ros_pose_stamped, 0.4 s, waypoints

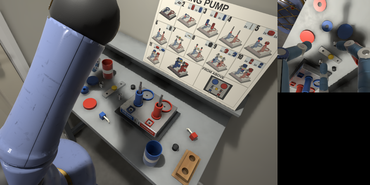R 448 217 155, -1 0 -100, 100 2 -1, 57, tips 0 -36 147, 32 18 146, -32 18 147. Base. Camera 105 -230 589, 61 32 -73, 54 -84 8
pose: {position: {x: 0.4482, y: 0.2171, z: 0.1553}, orientation: {x: -0.701, y: -0.713, z: 0.004, w: 0.002}}
gripper: {position: 0.0571}
thumb: {thumb_x: 0.0000, thumb_y: -0.0361, thumb_z: 0.1469}
index: {index_x: 0.0318, index_y: 0.0184, index_z: 0.1464}
middle: {middle_x: -0.0319, middle_y: 0.0183, middle_z: 0.1465}
base: {forward: 0.0000, left: 0.0000, turn_left: 0.000}

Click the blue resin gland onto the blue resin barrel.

pose: {position: {x: 0.4421, y: 0.2442, z: 0.0882}, orientation: {x: -0.688, y: -0.726, z: -0.002, w: 0.001}}
thumb: {thumb_x: 0.0000, thumb_y: -0.0362, thumb_z: 0.1469}
index: {index_x: 0.0318, index_y: 0.0182, index_z: 0.1471}
middle: {middle_x: -0.0320, middle_y: 0.0184, middle_z: 0.1465}
